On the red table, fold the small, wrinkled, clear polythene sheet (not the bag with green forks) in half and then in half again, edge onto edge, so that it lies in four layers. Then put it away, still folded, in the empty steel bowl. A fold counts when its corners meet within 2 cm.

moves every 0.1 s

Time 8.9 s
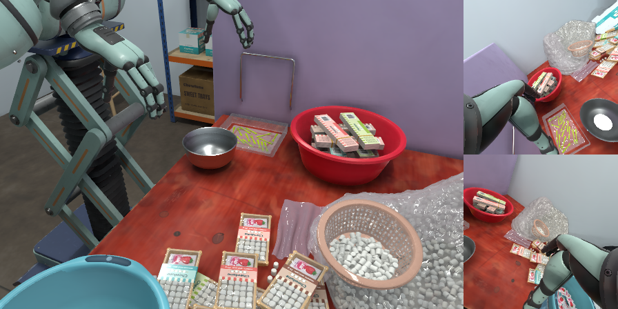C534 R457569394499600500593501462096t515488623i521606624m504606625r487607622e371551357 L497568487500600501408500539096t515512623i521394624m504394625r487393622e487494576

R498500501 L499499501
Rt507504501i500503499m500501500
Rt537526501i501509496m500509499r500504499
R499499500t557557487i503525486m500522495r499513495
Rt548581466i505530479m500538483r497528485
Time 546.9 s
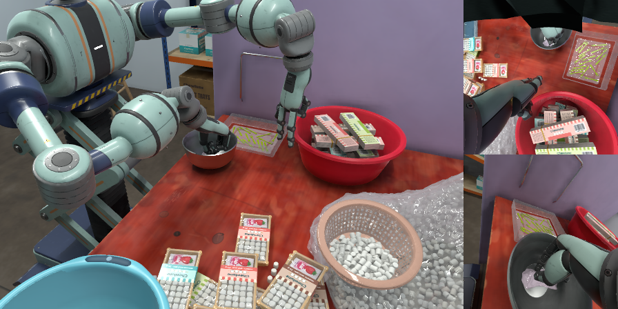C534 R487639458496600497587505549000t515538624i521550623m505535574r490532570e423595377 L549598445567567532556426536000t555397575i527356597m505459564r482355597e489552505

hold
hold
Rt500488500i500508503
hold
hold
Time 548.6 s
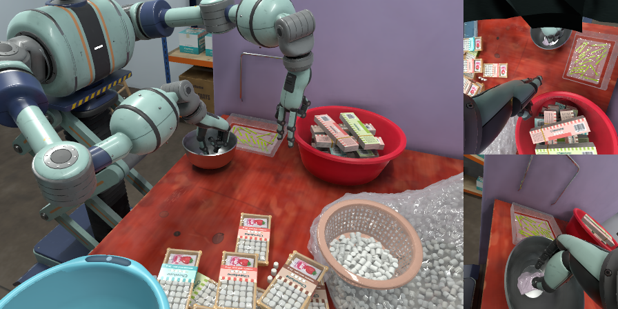C534 R487635458496600497587505549005t515526624i521558626m505535574r490532570e424593377 L549598445567567532556426536000t555397575i527356597m505459564r482355597e489552505

R498479501e505487500
R499479501
R499486501
hold
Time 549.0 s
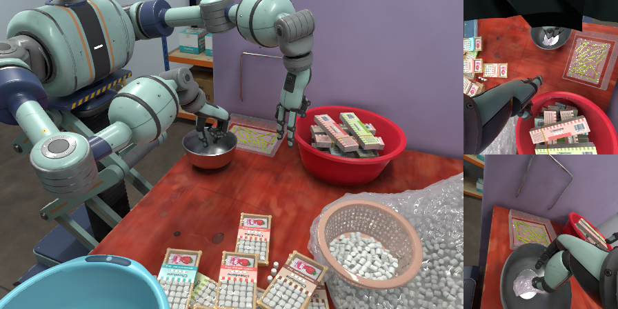C534 R487628458496600497587505549005t515526624i521558626m505535574r490532570e425588377 L549598445567567532556426536000t555397575i527356597m505459564r482355597e489552505

hold
hold
R501486500
R503474499
R510475496
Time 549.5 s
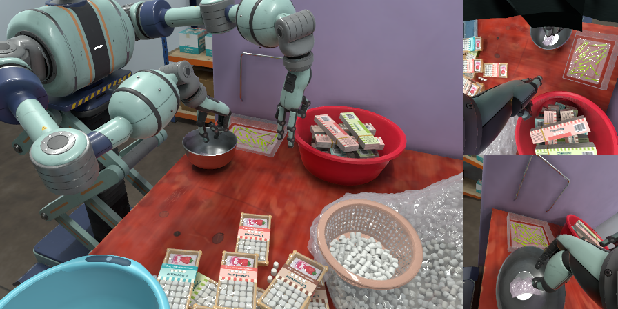C534 R488623457496600497587505549005t515526624i521558626m505535574r490532570e426585377 L549598445567567532556426536000t555397575i527356597m505459564r482355597e489552505

R517485493
R523493490
R525497489
R516499492500500500500
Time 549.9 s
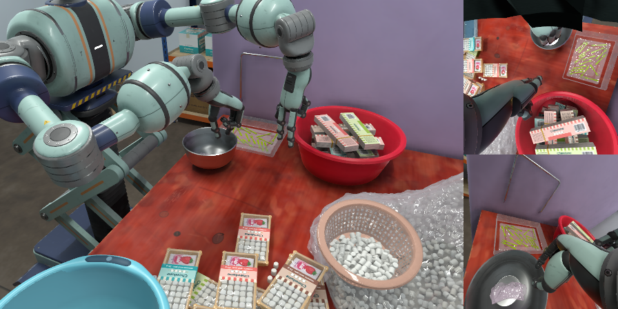C534 R497619453496600497587505549005t515526624i521558626m505535574r490532570e428583378 L549598445567567532556426536000t555397575i527356597m505459564r482355597e489552505

hold
hold
R499499501
R499499500500501500500
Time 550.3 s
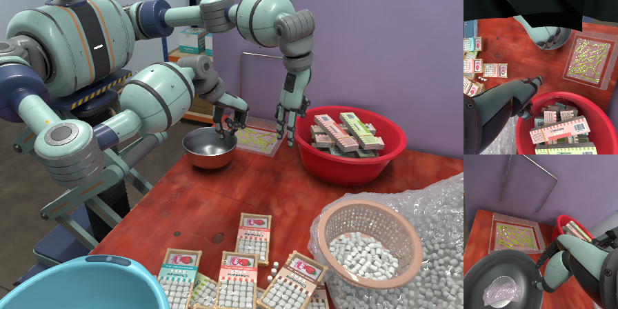C534 R499619453496600497587505549005t515526624i521558626m505535574r490532570e428583378 L549598445567567532556426536000t555397575i527356597m505459564r482355597e489552505

R499499497499507498500
R499499494498514497500
R498500493497517496500
R498500492497518496500
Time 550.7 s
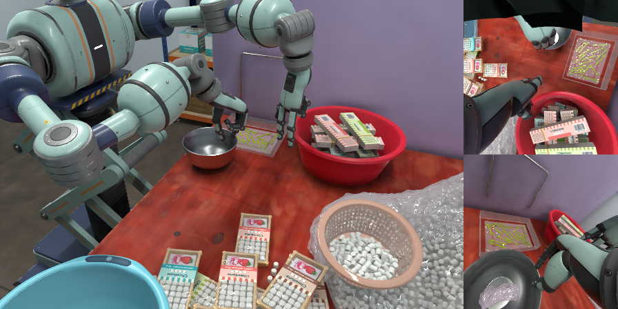C534 R499619450499600496594503534005t515526624i521558626m505535574r490532570e428583378 L549598445567567532556426536000t555397575i527356597m505459564r482355597e489552505

R499500492497518497500e504498503
R499500492497518497500
R499499492497518497500
R498499493497517497500
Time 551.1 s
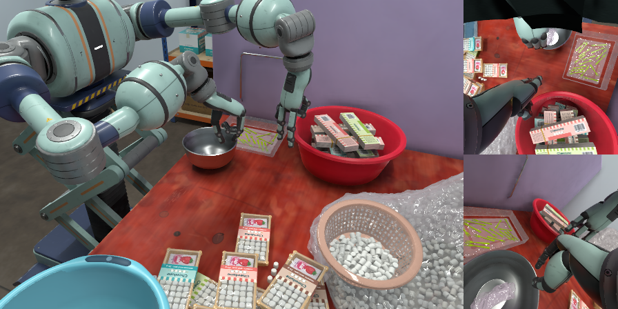C534 R499619447501600492599500511005t515526624i521558626m505535574r490532570e429582379 L549598445567567532556426536000t555397575i527356597m505459564r482355597e489552505

R498500493496517497500
R499500493496518496500
R499500493497518496500
R499500493497517497500
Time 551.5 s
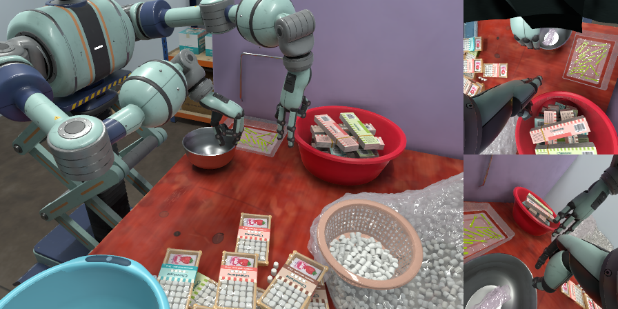C534 R499619443504599486598493481005t515526624i521558626m505535574r490532570e432582382 L549598445567567532556426536000t555397575i527356597m505459564r482355597e489552505

R499500492497517497500
R499500492497517497500
R499500493497518497500e510500512
R499500493496518497500e510493510
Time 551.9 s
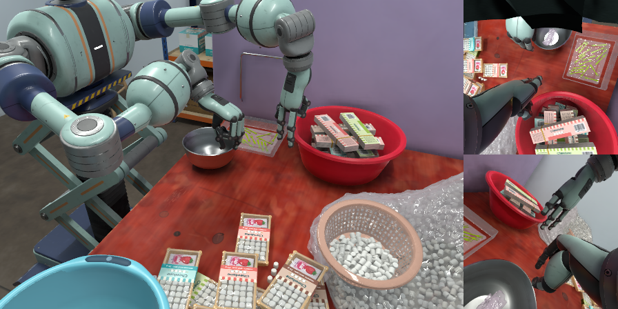C534 R499619439504598481589488457005t515526624i521558626m505535574r490532570e436583386 L549598445567567532556426536000t555397575i527356597m505459564r482355597e489552505

R499499493496517497500e510490510
R499499493497517497500e510487510
R499500493497517497500e510488511
R499500492497518496500e509485510
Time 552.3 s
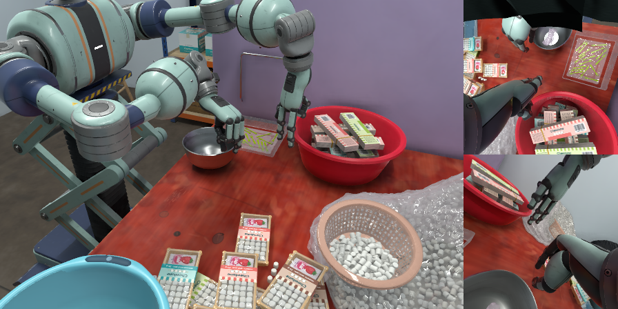C534 R499620435503597475575481436005t515526624i521558626m505535574r490532570e440577390 L549598445567567532556426536000t555397575i527356597m505459564r482355597e489552505

R499500493497518496500e510478512
R499499494497516497500e511473513
R499499496498510499500e506481509
hold
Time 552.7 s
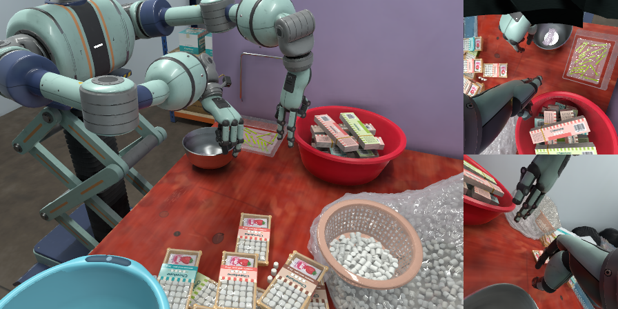C534 R499620432501596471558476422005t515526624i521558626m505535574r490532570e443567394 L549599445567567532556426536000t555397575i527356597m505459564r482355597e489552505

hold
hold
Rt508509500i500507500
Rt515511500
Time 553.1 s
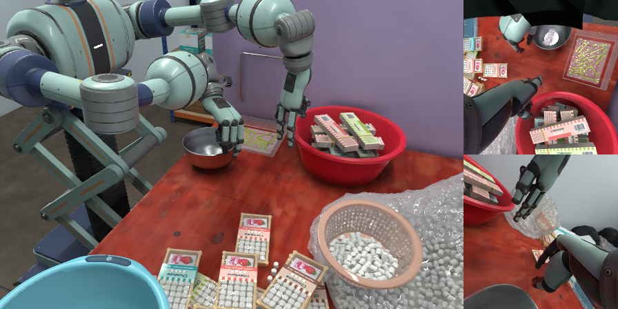C534 R499620432501596471558476422005t515526624i521558626m505535574r490532570e443567394 L549598445567567532556426536000t555397575i527356597m505459564r482355597e489552505

Rt514509500i499507500
Rt512504499i500509500
Rt510502499i500510500
Rt510501499i501511500
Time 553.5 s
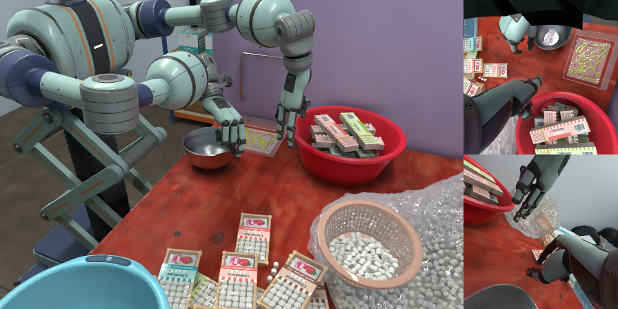C534 R499620432501596471558476422001t533536624i520569626m505535574r490532570e443567394 L549598445567567532556426536000t555397575i527356597m505459564r482355597e489552505

Rt509500499i501512500
Rt508500498i500510500
Rt509500498
Rt509500498
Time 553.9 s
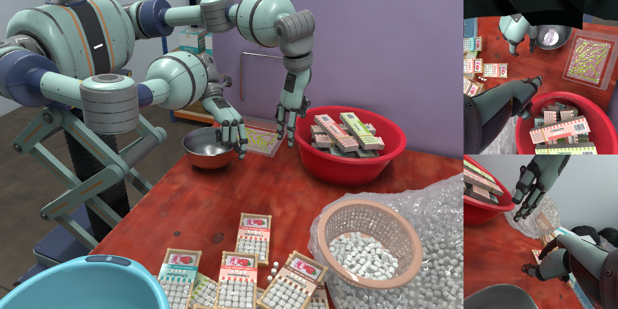C534 R499620432501596471558476422007t546537622i521584626m505535574r490532570e443567394 L549598445567567532556426536000t555397575i527356597m505459564r482355597e489552505

Rt508500498
Rt508501497
Rt493509498i500507499
Rt480532488i500507500
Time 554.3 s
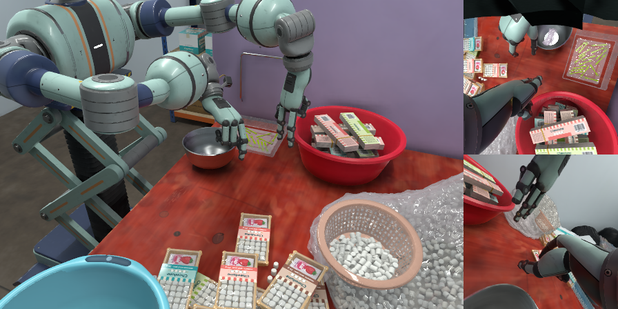C534 R499620432501596471558476422006t553540619i521586625m505535574r490532570e443567394 L549598445567567532556426536000t555397575i527356597m505459564r482355597e489552505

Rt481535484i500505500
Rt487531477
Rt494519478
Rt497510484
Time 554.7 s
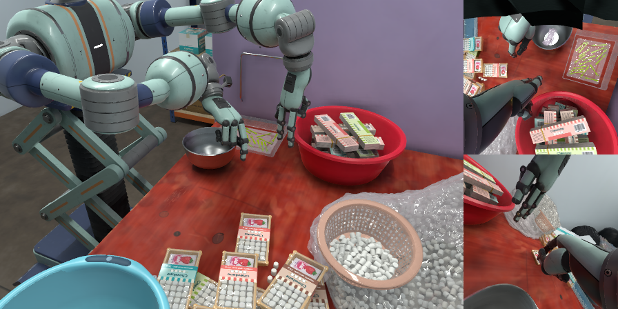C534 R499620432501596471558476422000t532579596i521591625m505535574r490532570e443567394 L549598445567567532556426536000t555397575i527356597m505459564r482355597e489552505

hold
hold
hold
hold
R491498513504497500500e501494502
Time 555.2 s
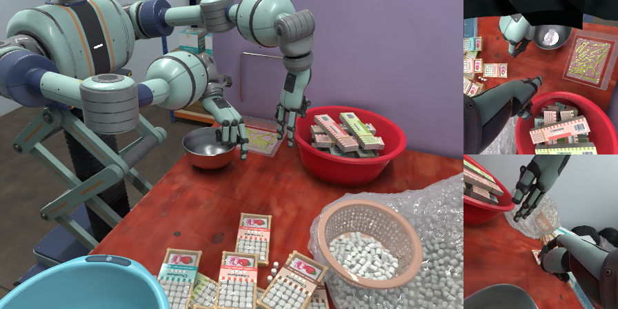C534 R499620432501596472558476422000t531582590i520592625m505535574r490532570e443567394 L549598445567567532556426536000t555397575i527356597m505459564r482355597e489552505

R484497525508495500500e501485503
R481496530510494501500e501478505
R481497530510494502500e500479504
R482496529510494501500e500477506
